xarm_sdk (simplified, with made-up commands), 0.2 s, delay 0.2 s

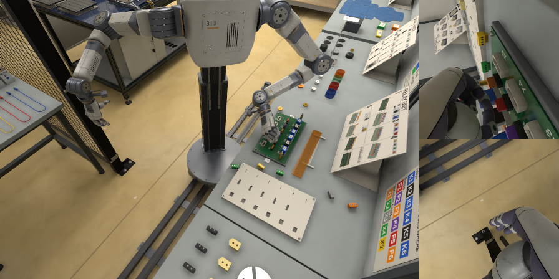R 62 -582 102, -66 24 -71, 67 -24 -71, 96, tips 15 -12 123, 21 106 124, 4 106 125, -13 107 122, -28 104 102. L 352 242 47, 51 67 -54, -79 61 0, 0, tips 17 -41 106, 19 -50 107, 6 -45 63, -10 -41 57, -22 -41 51. Base. Camera 984 -191 910, -62 9 -78, 17 99 -2
right.set_servo_cartesian([62.1, -582.1, 101.6, -135.1, -0.1, 70.0])
right.set_gripper_position(850)
right.move_thumb(15.0, -12.0, 123.1)
right.move_index(21.1, 105.7, 124.2)
right.move_middle(4.0, 106.2, 125.3)
right.move_ring(-12.5, 106.7, 121.6)
right.move_little(-28.1, 104.4, 102.2)
left.set_servo_cartesian([351.6, 242.5, 46.8, -179.9, 57.6, -127.4])
left.set_gripper_position(0)
left.move_thumb(17.3, -40.6, 105.9)
left.move_index(19.4, -50.2, 107.0)
left.move_middle(6.5, -44.7, 63.1)
left.move_ring(-9.9, -41.2, 56.8)
left.move_little(-21.6, -41.4, 51.5)
base.move(0.0, 0.0, 0.0)

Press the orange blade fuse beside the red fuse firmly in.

right.set_servo_cartesian([61.9, -582.4, 101.4, -135.1, -0.1, 70.0])
right.move_thumb(14.9, -11.9, 123.1)
left.set_servo_cartesian([365.9, 230.7, 49.2, -179.9, 57.6, -127.4])
left.move_thumb(20.5, -59.0, 92.7)
left.move_index(23.7, -33.2, 93.8)
left.move_middle(6.4, -44.9, 63.1)
left.move_ring(-10.3, -43.5, 55.4)
left.move_little(-21.0, -40.9, 51.6)
base.move(-0.1, 0.1, 0.0)
